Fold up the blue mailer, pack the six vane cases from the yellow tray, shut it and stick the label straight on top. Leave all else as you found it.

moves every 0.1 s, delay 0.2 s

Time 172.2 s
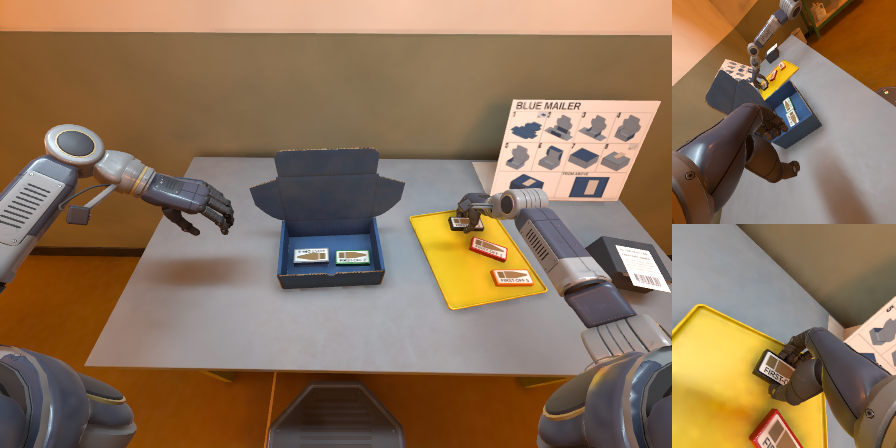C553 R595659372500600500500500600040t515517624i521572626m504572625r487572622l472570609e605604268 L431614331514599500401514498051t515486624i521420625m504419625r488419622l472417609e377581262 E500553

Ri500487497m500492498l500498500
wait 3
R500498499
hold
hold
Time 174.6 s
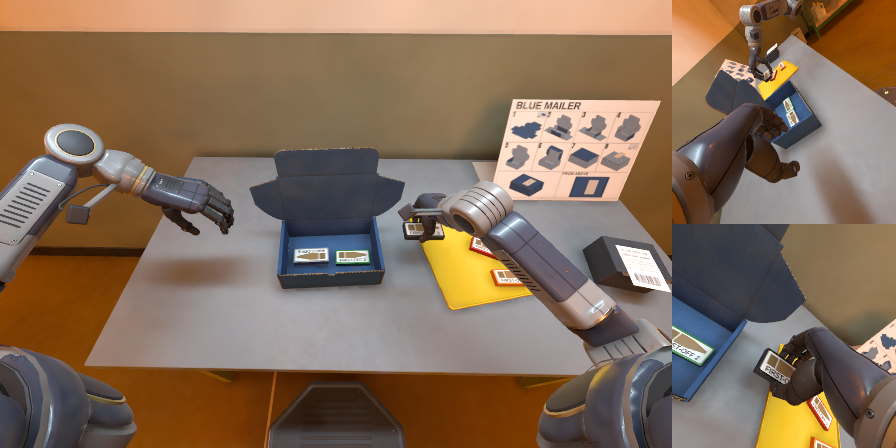C553 R544631343500600500497500600038t515519624i521572625m504572625r487572622l472568609e604605269 L431614331514599500401514498051t515486624i521420625m504419625r488419622l472417609e377581262 E500553

R448500498500499500500e471499538
R448501499e467499537
R450504500500499500500e466499533
R455509500e467501525
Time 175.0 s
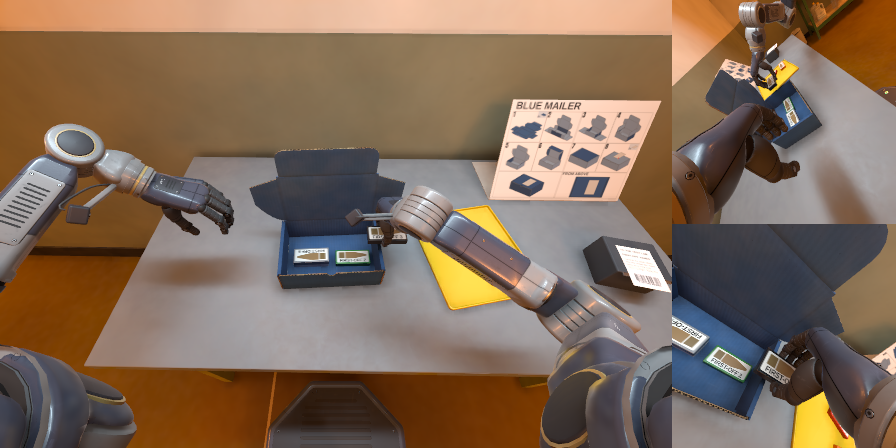C553 R521632341500600500496500600038t515519624i521572625m504572625r487572622l472568609e591605285 L431614331514599500401514498051t515486624i521420625m504419625r488419622l472417609e377581262 E500553

R471523500e479507508
R488538499e492513492
R497542498e499515485
R501538498e501513486
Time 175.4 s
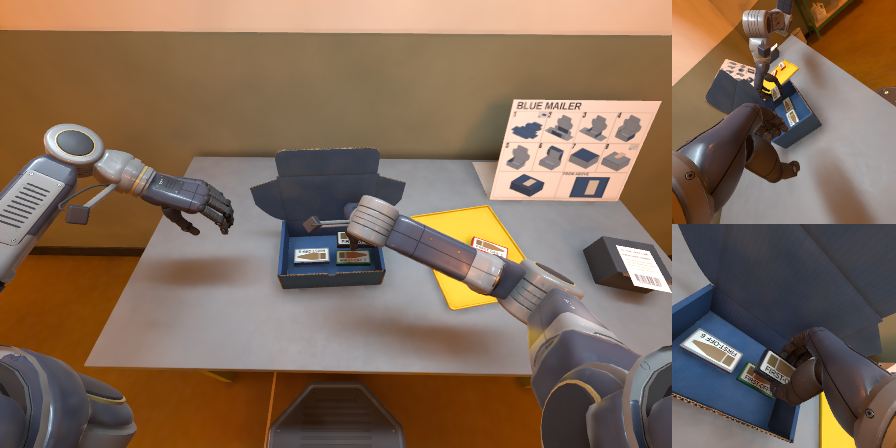C553 R508642342501600500495500600038t515519624i521572625m504572625r487572622l472568609e582608290 L432614331514599500401514498051t515486624i521420625m504419625r488419622l472417609e378581262 E500553

R502527499
R501516499
R500506499
R501501499
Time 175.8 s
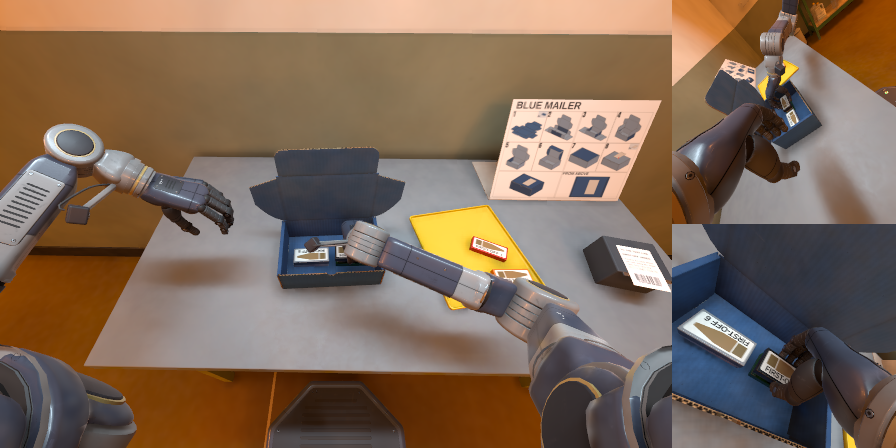C553 R507654342500600500495500600038t515519624i521572625m504572625r487572622l472568609e582612285 L431614331514599500401514498051t515486624i521420625m504419625r488419622l472417609e377581262 E500553

hold
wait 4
R502500499
hold
R501499499
